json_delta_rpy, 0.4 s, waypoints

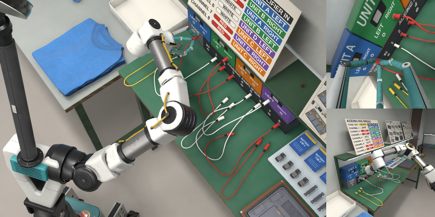R 766 -364 119, 63 -44 -64, -53 37 -77, 13, tips 0 -25 200, 7 -1 197, -6 0 196. Base. Camera -341 -785 1829, 41 22 -89, 33 -94 -9

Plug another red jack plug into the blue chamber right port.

{"arm": {"position": {"x": 11.5, "y": -8.7, "z": 0.0}, "rotation": {"roll": -0.1, "pitch": -0.1, "yaw": -4.2}, "grip": 0.10, "thumb": {"thumb_x": 0.0, "thumb_y": -0.1, "thumb_z": 0.0}, "index": {"index_x": -16.5, "index_y": -1.3, "index_z": -5.8}, "middle": {"middle_x": 16.4, "middle_y": -2.3, "middle_z": -6.1}}, "base": {"forward": -0.1, "left": 0.4, "turn_left": 0.0}}
